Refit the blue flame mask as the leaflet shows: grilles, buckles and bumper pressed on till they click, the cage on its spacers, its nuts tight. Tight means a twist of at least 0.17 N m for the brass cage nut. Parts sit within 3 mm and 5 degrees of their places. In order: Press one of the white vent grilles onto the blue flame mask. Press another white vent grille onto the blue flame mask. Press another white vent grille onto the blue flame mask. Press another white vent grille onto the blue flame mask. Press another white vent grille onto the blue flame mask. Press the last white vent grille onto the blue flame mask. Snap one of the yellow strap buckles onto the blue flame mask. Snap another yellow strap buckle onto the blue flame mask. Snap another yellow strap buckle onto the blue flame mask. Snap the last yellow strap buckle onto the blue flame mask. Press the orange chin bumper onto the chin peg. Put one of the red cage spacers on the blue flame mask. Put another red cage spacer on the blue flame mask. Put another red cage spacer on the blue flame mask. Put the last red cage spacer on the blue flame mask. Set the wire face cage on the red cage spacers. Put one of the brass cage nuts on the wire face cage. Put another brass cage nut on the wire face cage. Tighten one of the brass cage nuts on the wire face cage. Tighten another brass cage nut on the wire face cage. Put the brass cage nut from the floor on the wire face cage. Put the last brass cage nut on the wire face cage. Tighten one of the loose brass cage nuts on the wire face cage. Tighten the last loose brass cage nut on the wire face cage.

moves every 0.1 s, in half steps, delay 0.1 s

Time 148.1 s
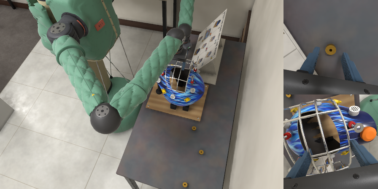C558 R518753451500600500405500532083e444693350 L539821531500600500443500582048e547709643

R500516500
R497514499
R496514500
R497510499
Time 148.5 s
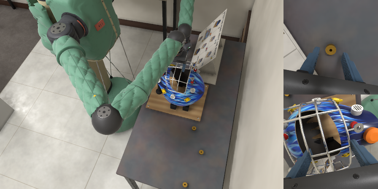C558 R519757451500600500405500532083e444695350 L539821531500600500443500582048e547709643

R497504499
R497498499
hold
hold
R497504499 L497510499
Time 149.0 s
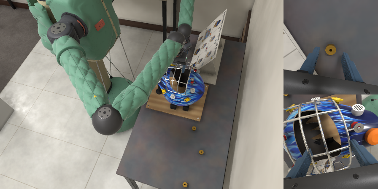C558 R519759451500600500405500532083e444697350 L539821531500600500443500582048e547709643

R497510499 L496522500
R497510499 L496522500
R497508499500500500514e505504502 L497514499500500500460
L498506501500500500460
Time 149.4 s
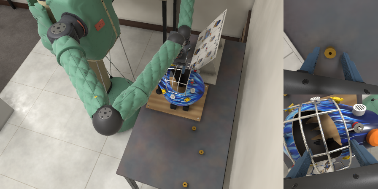C558 R519761451500600500405500532083e444698350 L539825531500600500443500582048e548711642

L498500501500500500460
L497498499500500500468
hold
hold
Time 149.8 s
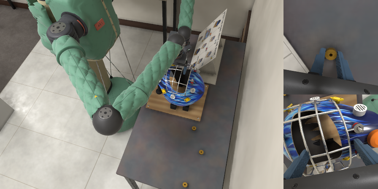C558 R519762451500600500405500532097e444697350 L539826531500600500443500582024e548711642

R497494499 L497494499
R497470499 L496472495
R497440499500500500460 L494446489499494498500
R499418492500500500460 L485420476500472500500
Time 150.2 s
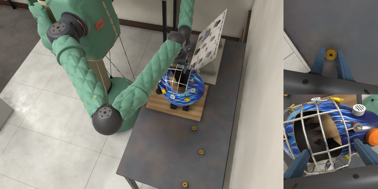C558 R519758451500600500405500532097e444696350 L539822530500600500442500582024e548710642

R505416479500500500460e488460496 L474406460500448500500e512476476
R514440448500500500460 L471402445500428500500e521478460
R522474417500500500480 L470408437502416499500e527484447
R528512404500498500500 L468414431501412502500e529482436
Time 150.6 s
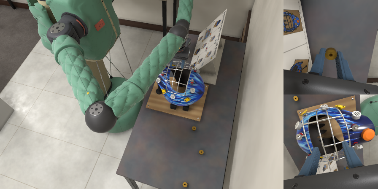C558 R521744443500600500405500532047e440689348 L534803521501600500413501550024e550705639

R527540407 L467420429501412502500e530482433
R526556411 L464422428500410500500e530486427
R525558414499498498500 L463422431500410500500e528480421
R524562416 L462418429500410500500e527478419
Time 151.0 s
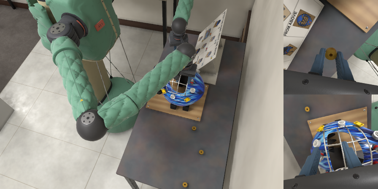C558 R528753423499600500405499531047e431693344 L527786505500600500401500485024e555701626

R524560416 L464420428500410500500e525476418
R526562415 L464422428500410500500e522472417
R527560413499498498500 L464418428500408500500e518464412
R525562414 L465418430500408500500e514464411
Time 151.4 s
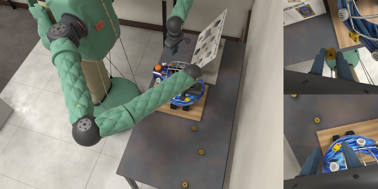C558 R534767404500600500405500530047e425700341 L519769490500600501433500426024e561694609

R528558415499498498500 L465420430500410500500e511460415
R528560417 L464424428498412501500e505458412
R527560419 L462430429498418501500
R527562417497498499500 L464446432500436500500
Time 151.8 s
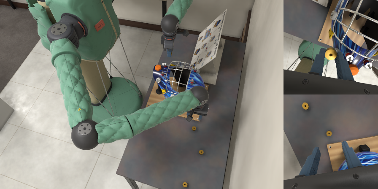C558 R539779387500600501404500528047e423705340 L513754476500600500485500401024e563684590

R527564419 L470470443500458500500
R527566424500498500500 L482496464500480500500
R525570431 L491514488498494501500
R524580438499498498500e534540517 L497514499
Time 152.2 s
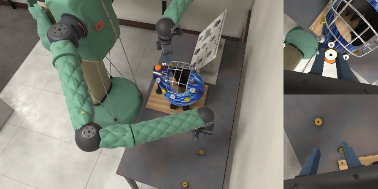C558 R546796367499600501404499527047e424712341 L507748463500600501519501402024e562678575

R521582447e535542519
R511576462e535544519
R507568478497500499500e530540518
R503550492
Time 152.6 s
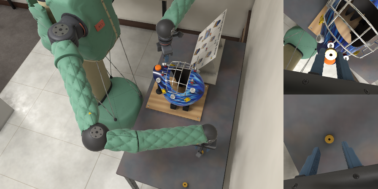C558 R549812357499600501403499526047e428719343 L507750463499600500519500402024e563680575

R502530499
R499514503
hold
hold
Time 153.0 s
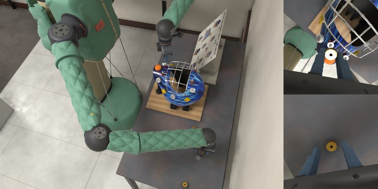C558 R550821355500600500403500526047e430723344 L507749462500600500519500402024e563680574

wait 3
R500494504 L500496504
R500494506
L498498505
R501496504 L498498505
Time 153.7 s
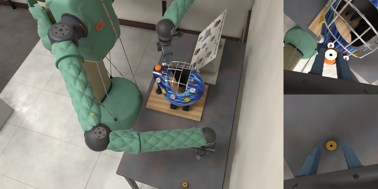C558 R550820356500600500403500526047e430723344 L507749463500600500519500402024e563680575

hold
R499496503
L499500503
L498510501
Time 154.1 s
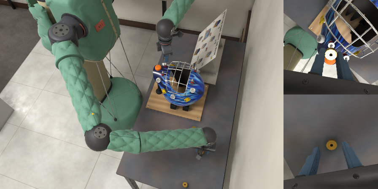C558 R550821356500600500403500526047e430723345 L507750463500600500519500402024e563680575

L498520501
L499520503
L499516503
L499516503e502512493
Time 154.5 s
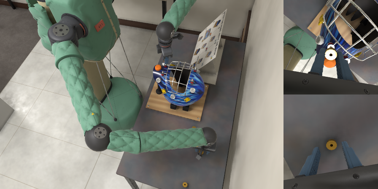C558 R550821356500600500403500526047e430723345 L507753463499600500519500402024e563682574

L499514503
L499506503
hold
hold
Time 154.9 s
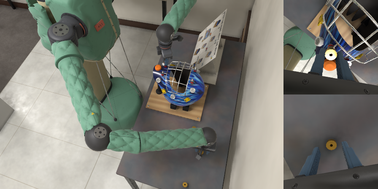C558 R550821356500600500403500526047e430723345 L507756463499600500519500402024e563683574

R499510503
R498524505
R497524503
R496516501500500500460
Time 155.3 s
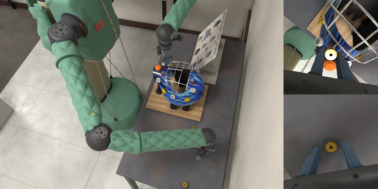C558 R550824356500600500403500526047e431725345 L507756463499600500519500402024e563683574

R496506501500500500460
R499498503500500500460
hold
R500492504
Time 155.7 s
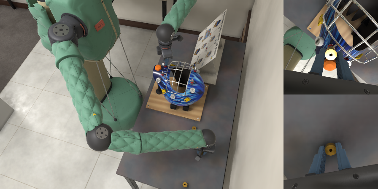C558 R550826356500600500403500526022e431726345 L507756463499600500519500402024e563683574

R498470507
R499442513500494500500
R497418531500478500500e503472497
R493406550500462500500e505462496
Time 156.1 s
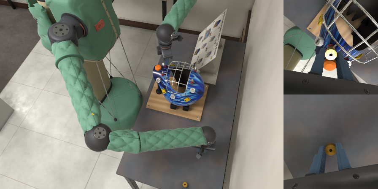C558 R550818358500600500403500522022e430724344 L507756463499600500519500402024e563683574

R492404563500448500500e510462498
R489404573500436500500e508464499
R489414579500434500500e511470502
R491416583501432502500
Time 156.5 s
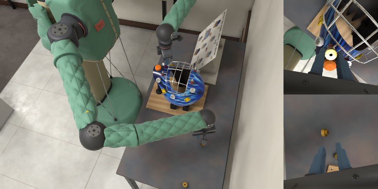C558 R548801369501600500401501488023e428714342 L507756463499600500519500402024e563683574

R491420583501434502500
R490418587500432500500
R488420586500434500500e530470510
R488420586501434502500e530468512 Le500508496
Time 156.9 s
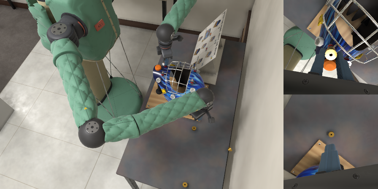C558 R546784387501600500419500441000e429707342 L507756463499600500519500402024e563683574

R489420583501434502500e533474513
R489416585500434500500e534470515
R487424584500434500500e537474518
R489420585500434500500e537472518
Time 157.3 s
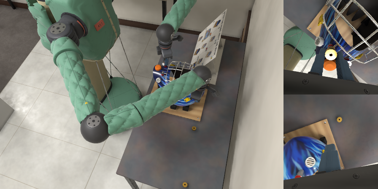C558 R544767405500600500458500409000e433699344 L507756463499600500519500402024e563683574

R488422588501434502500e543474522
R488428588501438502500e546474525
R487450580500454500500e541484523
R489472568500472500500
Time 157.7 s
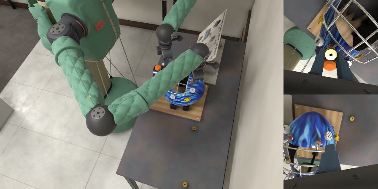C558 R541749425500600500511500401000e440691348 L507756463499600500519500402024e563683574

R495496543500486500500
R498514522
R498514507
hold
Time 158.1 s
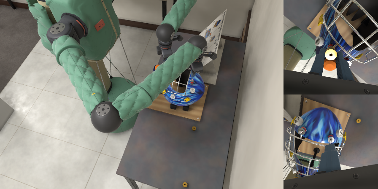C558 R540749433500600500520499402000e445691350 L507756463499600500519500402024e563683574

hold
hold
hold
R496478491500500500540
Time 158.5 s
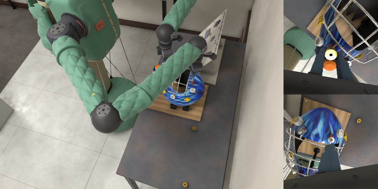C558 R540750433500600500520500402000e445691350 L507756463499600500519500402024e563683574

R494464472500502500540
R490478440500506500540
R488508412500510500534e451514473
R486530401500516500500e450522474
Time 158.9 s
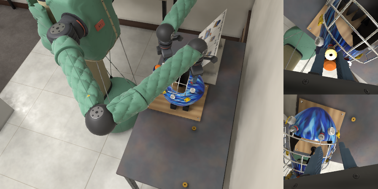C558 R539746423500600500517500401046e440690348 L507756463499600500519500402024e563683574

R485542403498522501500e453526477
R486550407500524500500e456528480
R487552409500524500500
R485550409498524501500
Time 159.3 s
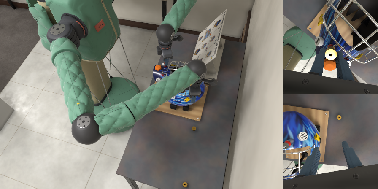C558 R536757402500600501501501400048e427694342 L507756463499600500519500402024e563684574

R487554409498526501500
R488554411499524498500e470528490
R485554409499524498500e469524490
R483554410500524500500e474526493
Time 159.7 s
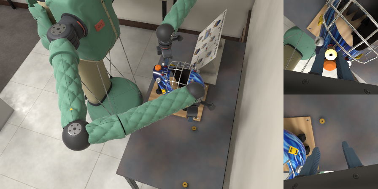C558 R533769381500600500482500402048e416700338 L507756463499600500519500402024e563683574

R486552411500524500500e476528494
R488550411497524499500e486524497
R483552410498526501500e489526498
R485552409500526500500e489524498
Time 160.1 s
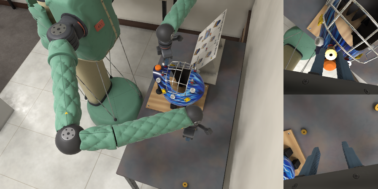C558 R530781361500600500465500407048e408704336 L507756463499600500519500402024e563683574

R485552409499524498500
R487552409497524499500
R490550410498524501500
R488556411500524500500
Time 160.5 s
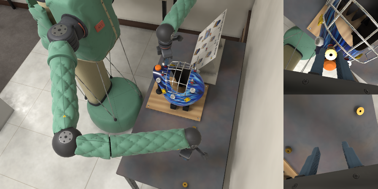C558 R528793341500600500448500415048e404709335 L507756463499600500519500402024e563684574

R488560411499524498500e515526505
R487564413497524499500 L499498503
R487564421497520499500
R488564440500514500500
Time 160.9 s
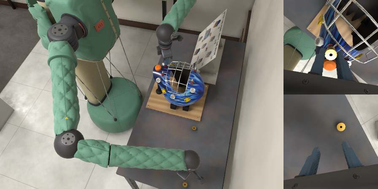C558 R525807321500600500433500426048e404714335 L507756463499600500519500402024e563684574

R491556459500508500500
R494544479497504499500
R497528493
R499512498
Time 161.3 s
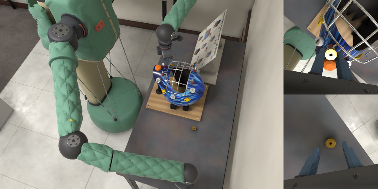C558 R523819313500600500429500429048e405720336 L507756463499600500519500402024e563684574

hold
hold
hold
R500508506e526508507
R498522507
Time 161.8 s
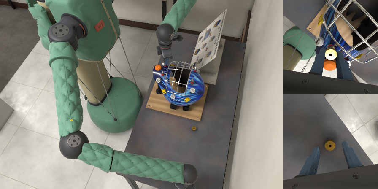C558 R523821313500600500429500429048e406721336 L507756463499600500519500402024e563684574

R498520507
R500514504
R499504503
hold
